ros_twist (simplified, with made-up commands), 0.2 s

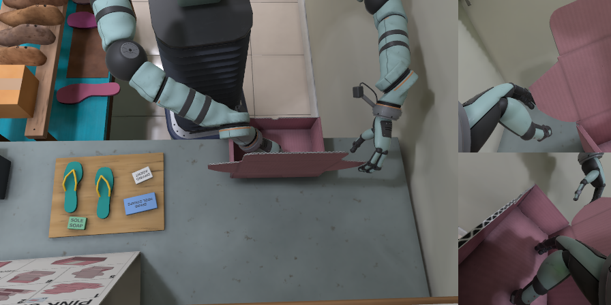R 553 106 13, 5 1 -100, 40 91 3, 81, tips 14 -7 102, 18 89 104, 3 90 105. L 640 305 149, 25 -44 -86, -96 -2 -26, 44, tips 13 -11 105, 18 -68 105, 4 -68 106. Base. Camera 857 -96 981, -33 10 -94, 19 98 4

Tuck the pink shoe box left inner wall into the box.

right_twist: {linear: {x: -0.002, y: 0.002, z: 0.001}, angular: {x: 0.00, y: 0.00, z: 0.00}}
right_gripper: {position: 0.081}
right_thumb: {thumb_x: 0.000, thumb_y: 0.000, thumb_z: 0.000}
right_index: {index_x: 0.000, index_y: 0.000, index_z: 0.000}
right_middle: {middle_x: 0.000, middle_y: 0.000, middle_z: 0.000}
left_twist: {linear: {x: -0.021, y: -0.053, z: -0.029}, angular: {x: -0.41, y: -0.02, z: -0.51}}
left_gripper: {position: 0.044}
left_thumb: {thumb_x: 0.000, thumb_y: 0.000, thumb_z: 0.000}
left_index: {index_x: 0.000, index_y: 0.000, index_z: 0.000}
left_middle: {middle_x: 0.000, middle_y: 0.000, middle_z: 0.000}
cmd_vel: {linear: {x: 0.000, y: 0.000}, angular: {z: 0.00}}
